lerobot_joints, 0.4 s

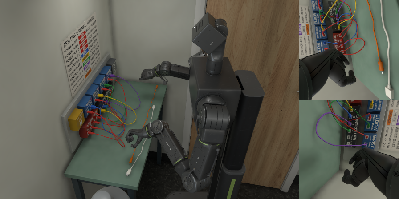R joints -36 34 36 123 23 -48 -33, 360 -532 1009, 22 -69 -68, 95 30 0, 10, tips 15 24 91, 14 56 92, 5 36 62, -9 34 55, -18 33 50. L joints 4 13 -54 118 -31 -72 -10, 419 15 957, 57 45 -68, -62 78 0, 9, tips 14 -24 90, 14 -55 92, 6 -36 62, -8 -34 55, -18 -33 50. Torso joints 854. Base. Camera 282 982 1975, 3 -80 -60, -100 -3 0
{"right_j1.pos": -36.2, "right_j2.pos": 34.1, "right_j3.pos": 36.1, "right_j4.pos": 123.5, "right_j5.pos": 23.3, "right_j6.pos": -48.4, "right_j7.pos": -32.9, "right_grip.pos": 12, "right_thumb_x.pos": 14.7, "right_thumb_y.pos": 23.6, "right_thumb_z.pos": 90.5, "right_index_x.pos": 14.5, "right_index_y.pos": 55.7, "right_index_z.pos": 91.7, "right_middle_x.pos": 5.5, "right_middle_y.pos": 36.5, "right_middle_z.pos": 62.1, "right_ring_x.pos": -8.5, "right_ring_y.pos": 34.1, "right_ring_z.pos": 55.3, "right_little_x.pos": -18.1, "right_little_y.pos": 32.5, "right_little_z.pos": 49.9, "left_j1.pos": 4.5, "left_j2.pos": 12.9, "left_j3.pos": -54.0, "left_j4.pos": 118.5, "left_j5.pos": -31.5, "left_j6.pos": -72.0, "left_j7.pos": -10.5, "left_grip.pos": 11, "left_thumb_x.pos": 14.5, "left_thumb_y.pos": -23.9, "left_thumb_z.pos": 90.4, "left_index_x.pos": 14.4, "left_index_y.pos": -55.2, "left_index_z.pos": 91.7, "left_middle_x.pos": 5.5, "left_middle_y.pos": -36.3, "left_middle_z.pos": 62.5, "left_ring_x.pos": -8.1, "left_ring_y.pos": -33.9, "left_ring_z.pos": 55.4, "left_little_x.pos": -17.9, "left_little_y.pos": -33.1, "left_little_z.pos": 50.2, "t1.pos": 854.3, "forward.pos": 0.0, "left.pos": 0.0, "turn_left.pos": 0.0}

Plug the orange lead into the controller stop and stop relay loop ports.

{"right_j1.pos": -41.0, "right_j2.pos": 34.5, "right_j3.pos": 43.9, "right_j4.pos": 108.4, "right_j5.pos": 29.2, "right_j6.pos": -37.2, "right_j7.pos": -36.1, "right_grip.pos": 12, "right_thumb_x.pos": 14.8, "right_thumb_y.pos": 23.4, "right_thumb_z.pos": 90.5, "right_index_x.pos": 14.5, "right_index_y.pos": 55.7, "right_index_z.pos": 91.6, "right_middle_x.pos": 5.5, "right_middle_y.pos": 36.5, "right_middle_z.pos": 62.2, "right_ring_x.pos": -8.6, "right_ring_y.pos": 34.2, "right_ring_z.pos": 55.4, "right_little_x.pos": -17.8, "right_little_y.pos": 32.5, "right_little_z.pos": 49.9, "left_j1.pos": 1.6, "left_j2.pos": 10.7, "left_j3.pos": -53.4, "left_j4.pos": 111.8, "left_j5.pos": -39.3, "left_j6.pos": -70.7, "left_j7.pos": -2.7, "left_grip.pos": 11, "left_thumb_x.pos": 14.4, "left_thumb_y.pos": -23.9, "left_thumb_z.pos": 90.3, "left_index_x.pos": 14.3, "left_index_y.pos": -55.0, "left_index_z.pos": 91.7, "left_middle_x.pos": 5.5, "left_middle_y.pos": -36.4, "left_middle_z.pos": 62.6, "left_ring_x.pos": -8.7, "left_ring_y.pos": -34.3, "left_ring_z.pos": 55.4, "left_little_x.pos": -17.4, "left_little_y.pos": -32.9, "left_little_z.pos": 49.6, "t1.pos": 854.3, "forward.pos": 0.0, "left.pos": 0.0, "turn_left.pos": 0.0}
